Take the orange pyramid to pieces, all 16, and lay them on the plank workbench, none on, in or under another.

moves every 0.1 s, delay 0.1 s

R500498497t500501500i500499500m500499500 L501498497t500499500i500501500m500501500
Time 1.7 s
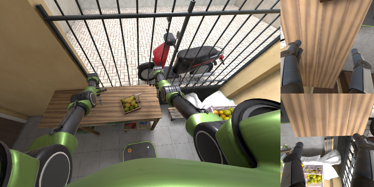C558 R541706390500600500486500599126t500425646i512574647m488574647e546620326 L402706370500600500514500401126t500575645i512426647m488426647e422615311

R499499499502501501500t500509500i500491500m500491500 L502497499501497501500t500491500i500509500m500509500
R497499502505504503500t500512500i500488500m500488500 L503497501502493502500t500488500i500512500m500512500
R495499505509507506500t500511500i500489500m500489500 L506497504503488503500t500489500i500511500m500511500
R492499507511509508500t500510499i500490499m500490499 L507496508504484504500t500489500i500511500m500511500
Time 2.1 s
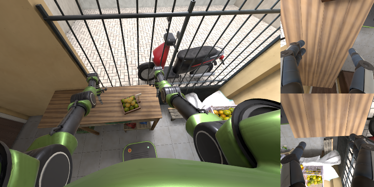C558 R540706392497600506490494599106t500438646i512561647m488561647e547623324 L403706372498600502523502403107t500563646i512439647m488439647e422616311

R490498508514511510500t500511500i500489500m500489500 L509495510505481504500t500489500i500511500m500511500
R489497508515512511500t500511500i500489500m500489500 L510495510505478504500t500489500i500511500m500511500
R489496505516513512500t500512500i500488500m500488500 L510495509504477504500t500489500i500511500m500511500
R490494502516513513500t500511500i500489500m500489500 L510495508504476503500t500489500i500511500m500511500
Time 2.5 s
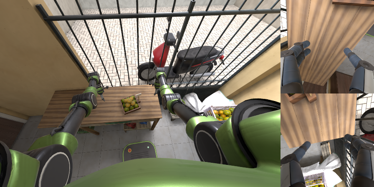C558 R537706395488597520503480598082t500450646i512549647m488549647e549632315 L405705375493600505542508409083t500551646i512450647m488450647e423617310

R490492498515512514500t500511500i500489500m500489500 L511494507503476503500t500497500i500502500m500502500
R490492494515512515500t500511500i500488500m500488500 L513494505503475502500t500486498i500511499m500511499
R491491490515511516500t500512500i500488500m500488500 L514493503502475501500t500498500i500502500m500502500
R492492485514511516500t500512500i500488500m500488500 L514493501502475501500t500486498i500511499m500511499
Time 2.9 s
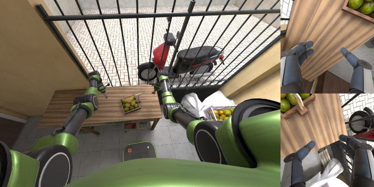C558 R533703394477590538520466592055t500463646i512535647m488535647e552642302 L409704378488599505564512424062t500539645i512460646m488460646e425620308

R492492482514511517500t500512500i500488500m500488500 L515491500501476500500t500503500i500499500m500499500
R491493479514511517500t500504499i500496499m500496499 L516490497501476500500t500503500
R492494476514511517500t500515496i500488497m500488497 L517488495501476499500
R492494474514510517500t500503499i500498499m500498499 L518488492500475498500
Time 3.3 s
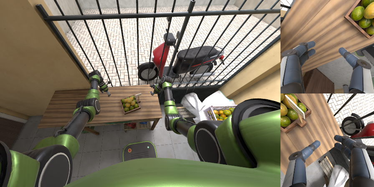C558 R530701388467576556540457581027t500478644i512522645m488522645e553650286 L414701378487599503584513448065t500541645i512459646m488459646e427626304

R491495473513510517500t500512497i500491498m500491498 L519487489500475498500
R490495472513510517500t500497502i500501502m500501502 L519485486501475498500
R489495473513511517500t500505499i500496500m500496500 L519483484501476498500
R488494473513512517500t500495502i500502501m500502501 L519481482502476497500
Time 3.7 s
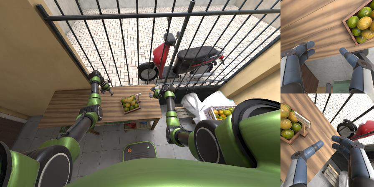C558 R526699380462560570557456569021t500481644i512520646m488520646e553655269 L420696374488599500596511473065t500542645i512459646m488459646e429634296

R488494473513512517500 L520480480502476497500
R489494474513512517500 L520479479502475497500
R489493474513512517500 L521477479502475498500
R490493475513513517500 L520476479502476498500
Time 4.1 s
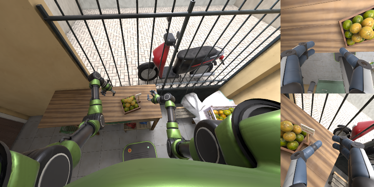C558 R523697373462542583574459554027t500477645i512521646m488521646e553656252 L427689368491600500600509500065t500542645i512459646m488459646e432642286

R490493474512513517500 L520475479502476498500
R490492475512514517500 L520475480502476497500
R489491474511513517500 L520475480502475497500
R489490473511513517500 L520475480502475497500
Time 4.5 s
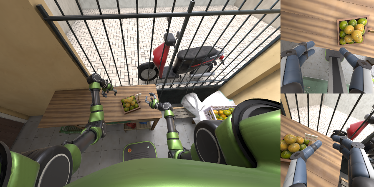C558 R519694366469525592587469538027t500477645i512521646m488521646e553655238 L433681362494600500596506527065t500542645i512459646m488459646e435647277

R488488470510512518500 L521475479501476497500
R488486467510512518500 L522476479501476497500
R487484465510511519500 L523476479501476497500
R487484464509509519500 L522476478501476497500
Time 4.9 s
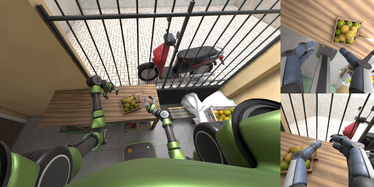C558 R516689357477511597595482525027t500477645i512521646m488521646e556652227 L439675357496600500587503549065t500542645i512459646m488459646e438650269

R489486466507508518500 L520477479501479497500
R492488469505507515500 L517480481500482497500
R495492476503505511500 L512486486500487498500
L507492492
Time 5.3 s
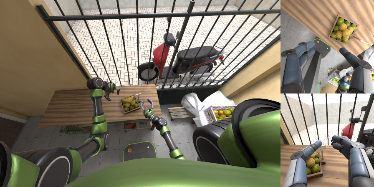C558 R512685347485501599599499515027t500477645i512521646m488521646e564649220 L445668351500600500574500567065t500542645i512459646m488459646e440652264

hold
hold
hold
hold
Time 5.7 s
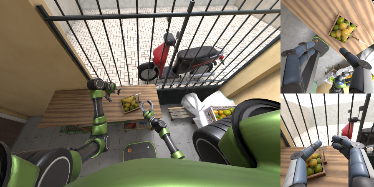C558 R512685346485500599599500515027t500477645i512521646m488521646e565649220 L446667351500600500573500569065t500542645i512459646m488459646e441652263

hold
hold
R500498498 L500499498
R500498497 L500499497
hold
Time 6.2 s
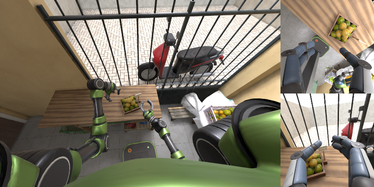C558 R512684346485500599599500515027t500477645i512521646m488521646e565649220 L446667351500600500573500568065t500542645i512459646m488459646e441652263

L500499498
hold
hold
B500499502
B503491512
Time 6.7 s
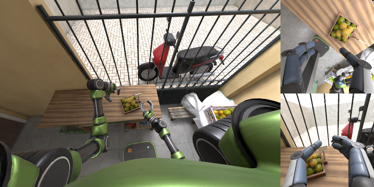C558 R512684346485500599599500515027t500477645i512521646m488521646e565648219 L446667350500600500573500568065t500542645i512459646m488459646e441653263

B509478529
B515465546
R506501503500500501500 B519457557
B520454561
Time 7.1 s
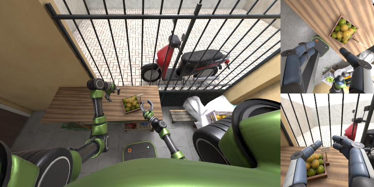C557 R514684346485500599599500515027t500477645i512521646m488521646e570649224 L447667351500600500573499568065t500542645i512459646m488459646e445653265

B518457557
B514466546
B509479529
hold
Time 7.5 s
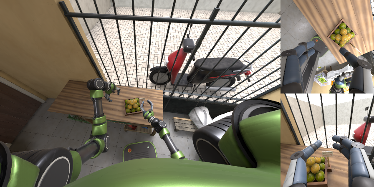C558 R511685345485500599599501515027t500477645i512521646m488521646e562648218 L444667350499600500573501568065t500542645i512459646m488459646e437652261

hold
hold
hold
hold
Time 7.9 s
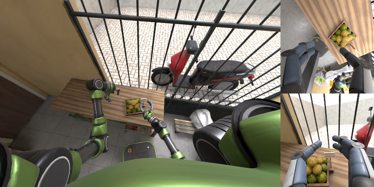C557 R513684346485500599599500515027t500477645i512521646m488521646e567648220 L446667350500600500573500569065t500542645i512459646m488459646e442653263

hold
hold
L500499499
hold
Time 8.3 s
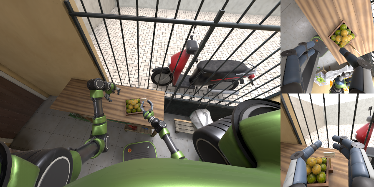C558 R512684346485500599599500515027t500477645i512521646m488521646e564649219 L445667350500600500573500568065t500542645i512459646m488459646e440652262

hold
hold
hold
hold
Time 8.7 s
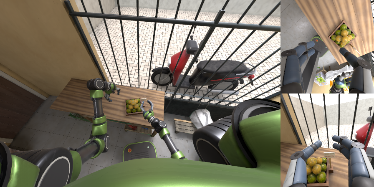C558 R512684346485500599599500515027t500477645i512521646m488521646e566649220 L446667350500600500573500568065t500542645i512459646m488459646e441653263

hold
R500502499 L500502499
R500506498e500507500 L500506498e500507500
R500513498e500514500 L500513498e500514500
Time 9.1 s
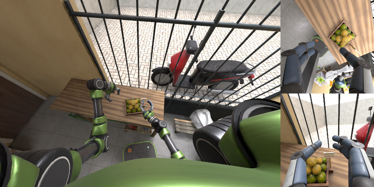C558 R512685346485500599599500515027t500477645i512521646m488521646e565649219 L446667350500600500573500568065t500542645i512459646m488459646e441653263

R500520499e500522500 L500520498e500522501
R500526499e500526501 L500526499e500526500
R500532499e499529502 L500532499e500528498
R500534499e499529502 L500534499e500529498
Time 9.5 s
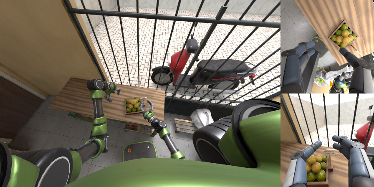C558 R512685346485500599599500515027t500477645i512521646m488521646e565649220 L446668350500600500573500568065t500542645i512459646m488459646e441653263

R500531499e499529502 L500532499e500529498
R500529499e500529501 L500529499e500528499
R500526499e500528500 L500526499e500528501
R500527499e500528500 L500527499e500528501
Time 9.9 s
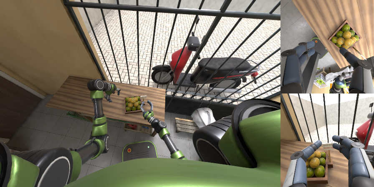C558 R512686346485500599599500515027t500477645i512521646m488521646e565650220 L446669350500600500573500568065t500542645i512459646m488459646e441654262

R500527499e500528500 L500527499e500528500
R500527499e500528500 L500527499e500528500
R500527499e500528500 L500527499e500528500
R500527499e500528500 L500527499e500528500
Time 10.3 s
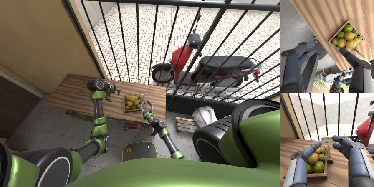C558 R512686346485500599599500515027t500477645i512521646m488521646e565649220 L446669350500600500573500568065t500542645i512459646m488459646e441653262

R500527499e500528500 L500526499e500528500
R500527499e500528500 L500527499e500528500
R500527499e500528500 L501527499e500528500
R500528499e500528500 L501528499e500528500
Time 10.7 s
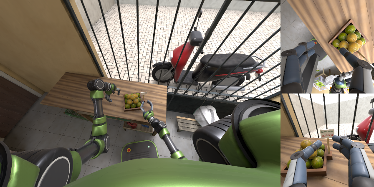C558 R512686346485500599599500515027t500477645i512521646m488521646e565650220 L446669350500600500573500568065t500542645i512459646m488459646e441654262

R500527499e500528500 L500527499e500528500
R500526499e500528500 L500526499e500528501
R500522499e500527498 L500522499e500527502
R500517499e501523498 L500517499e500523503
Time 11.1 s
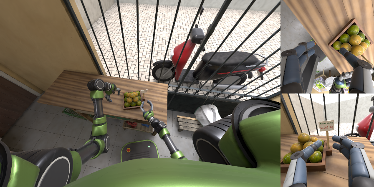C558 R512686346485500599599500515027t500477645i512521646m488521646e565650220 L446669350500600500573500568065t500542645i512459646m488459646e441654262

Re500515498 Le500515502
hold
hold
hold
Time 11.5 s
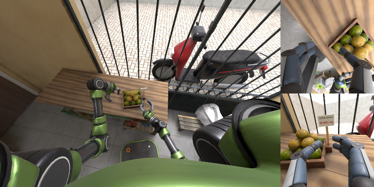C558 R512684346485500599599500515027t500477645i512521646m488521646e565648219 L446667350500600500573500568065t500542645i512459646m488459646e441652263

R498502510
R496503523
R493503537 L500500499
R492503546500501500500
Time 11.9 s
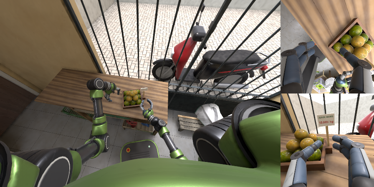C558 R511685352485500599599500515027t500477645i512521646m488521646e563651224 L446667350500600500573500568065t500542645i512459646m488459646e441652263

R492503546
R493502542
R495501533
R496500526
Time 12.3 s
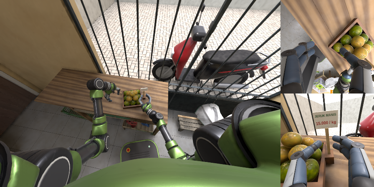C558 R509686365486500599599500514027t500477645i512521646m488521646e558654236 L446667350500600500573500568065t500542645i512459646m488459646e441653263

R497500516
hold
hold
hold
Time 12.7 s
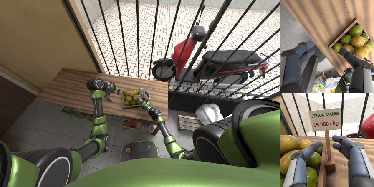C558 R508686370486500599599500514027t500477645i512521646m488521646e557655240 L446667350500600500573500568065t500542645i512459646m488459646e441653263

hold
Rt500505500i500496500m500496500
hold
Rt500505500
Rt500505500i500496500m500496500
Rt500505500i500496500m500496500
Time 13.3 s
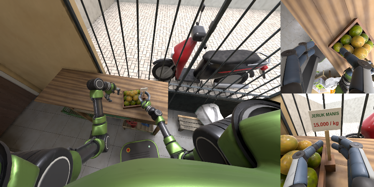C558 R508686370486500599599500514018t500482645i512518646m488518646e557655240 L446667350500600500573500568065t500542645i512459646m488459646e441653263

Rt500505500
Rt500505500i500496500m500496500
Rt500505500i500496500m500496500
Rt500505500
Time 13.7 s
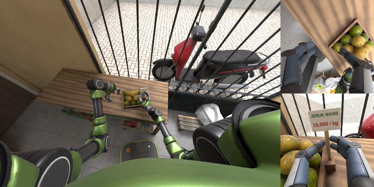C558 R508686370486500599599500514008t500488646i512513646m488514646e557655240 L446667350500600500573500568065t500542645i512459646m488459646e441653263

Rt500501499i500501500m500499500
Rt500505498i500497499m500497499
Rt500508495i500493497m500494497
Rt500510495i500491496m500492496
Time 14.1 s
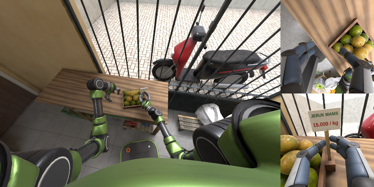C558 R508686370486500599599500514006t500490645i512513646m488513647e557655240 L446667350500600500573500568065t500542645i512459646m488459646e441653263

Ri500492497
R501495499m500492497 L502499500
R501488500 L504498501
R502478500 L508499503
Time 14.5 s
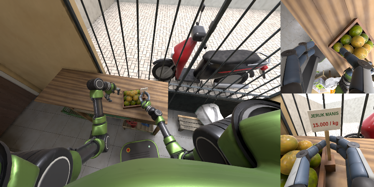C558 R508685370486500599599500514005t500490644i512512646m488513646e557655239 L446667350500600500573500568065t500542645i512459646m488459646e441652263

R502469499498500500500 L511500504500499500500
R505471497494500500500 L513501505
R510482494487501500500 L515502506
R515495491481502499500 L517502507500498500500
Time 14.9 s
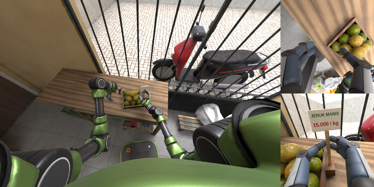C558 R509677369486504599599501514005t500490644i512513646m488513646e558654235 L449667352500600500572500569065t500542645i512459646m488459646e442652264

R518502489478503499500 L520503509
R519506488476504499500 L522504510
R520507489476504499500 L523504511500498500500
R520508489475504499500 L524504511
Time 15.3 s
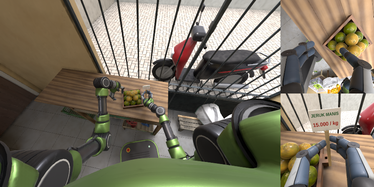C558 R514678366488527596599503511005t500490644i512513646m488513646e558653231 L455668355500600500571500570065t500542645i512459646m488459646e443652266

R520508489475503500500 L525504511501498500500
R520509488475503500500 L524505511501498500500
R521508488475504499500 L524505511
R521508488475504499500 L523505511500498500500
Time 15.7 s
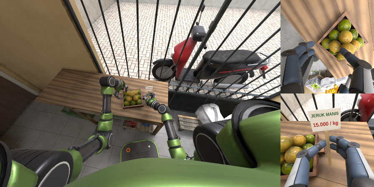C558 R521681363491552585600505507005t500490644i512513646m488513646e556653231 L463670359500600500570500572065t500542645i512459646m488459646e446651269

R520508489475504499500 L522505511
R519508490475503499500 L521504510500498500500
R519508490475503499500 L520504509
R520507490475503499500 L518503508
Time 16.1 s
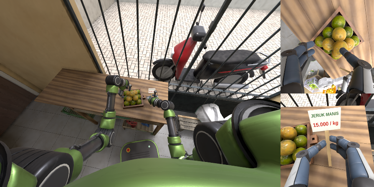C558 R527685359495573568600505502005t500490644i512513646m488513646e553654237 L470672363499600499568501573065t500542645i512459646m488459646e448650272

R520507490475503499500 L517503507501499500500
R519507491475503499500t500508497i500491497 L514502506
R518508491475503499500 L513502505
R519510491475503499500 L511501505
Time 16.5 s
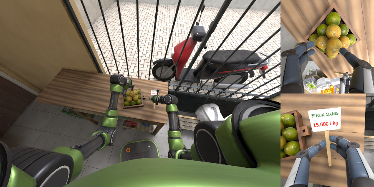C558 R534688355497590543600504497005t500490645i512512646m488512646e552656246 L476673365499600500567501574065t500542645i512459646m488459646e450649273

R520513490475503499500 L510501504
R522516489476503499500 L509500504
R524521489477503499500 L508500503
R524525489479502499500 L507500503
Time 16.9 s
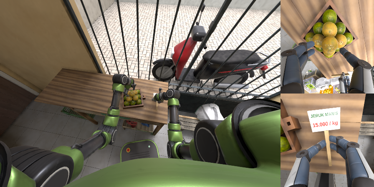C558 R540693352499598520600502493005t500490645i512512646m488512646e553656256 L479673367499600500567500574065t500542645i512459646m488459646e451648275

R522527489483502499500 L506500502
R517522491487501500500 L504500501
R510513494493501500500
hold
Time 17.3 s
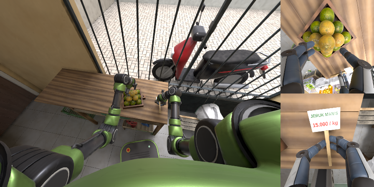C558 R547701349499600502600501491005t500490645i512512646m488512646e553656261 L481674368499600500567500574065t500542645i512459646m488459646e451648275

hold
hold
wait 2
R499500500
hold
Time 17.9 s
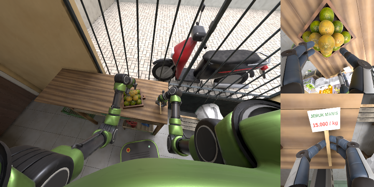C558 R547702348500600500600500491005t500490645i512512646m488512646e553656261 L481674368499600500567500574065t500542645i512459646m488459646e451648275

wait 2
R500504499 L499508499
R500508498 L499515499
R500511498 L499521498
R500511498 L499520498500499499500
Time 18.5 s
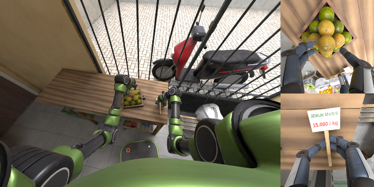C558 R547704348500600500600501491005t500490645i512512646m488512646e553656261 L481677368499600500567500574065t500542645i512459646m488459646e451648274

R500510498 L499518498
R500509498 L499515499
R500506498 L499510499500500500500
R500504499500500499500
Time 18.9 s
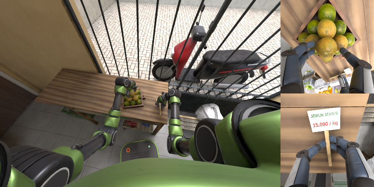C558 R548707348499600501600501491005t500490645i512512646m488512646e553656261 L481683368500600500567500574065t500542645i512459646m488459646e451649273

hold
hold
hold
Rt500506498i500493497m500494498 Lt500496500i500504500m500504500
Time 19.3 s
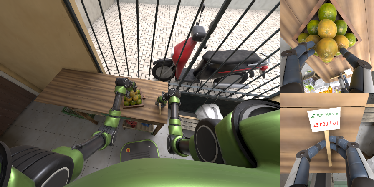C558 R548707349500600501600500491005t500490645i512512646m488512646e553656261 L481683368500600500567500574066t500542645i512459646m488459646e451649273

Rt500502499i500498499m500498499 Lt500488500i500512500m500512500
Rt500499500i500501500m500501500 Lt500488500i500512500
Rt500498500i500502500m500502500 Lt500488500i500512500m500512500
Rt500496500i500504500m500504500 Lt500499500i500501500m500499500
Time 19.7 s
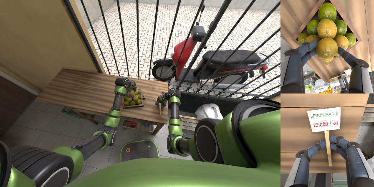C558 R548707349500600500600500491007t500489644i512513646m488513645e553656261 L481683368500600500567500574049t500534646i512468647m488468647e451649273

Rt500495501i500505501m500505501 Lt500496499i500503499m500501499
Rt500483501i500515501m500515501 Lt500493498i500505498m500504499
Rt500471501i500526501m500527501 Lt500492498i500507498m500506499
Rt500461500i500534500m500534500 Lt500491498i500508499m500507499
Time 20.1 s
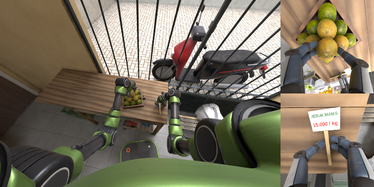C558 R548707349500600501600500491039t500472644i512528646m488528646e553656261 L481683368500600500567500574048t500533645i512468646m488468646e451649273

R500503498t500465498i500533498m500534498
Rt500474498i500526498m500527498 Lt500492499
Rt500492499i500517498m500518498
Rt500509502i500508499m500509499
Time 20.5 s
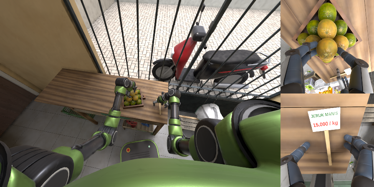C558 R548707348501600500600499491096t500443643i512555644m488557644e553656261 L481683368500600500567500574047t500532645i512468647m488468646e451649273

Rt500515503i500502501m500501501
R500499498t500510502i500493502m500489502 L500498499
R500493498t500508501i500484503m500483503 L500489499
R498484499500501499500t500506501i500485502m500484502 L497479500
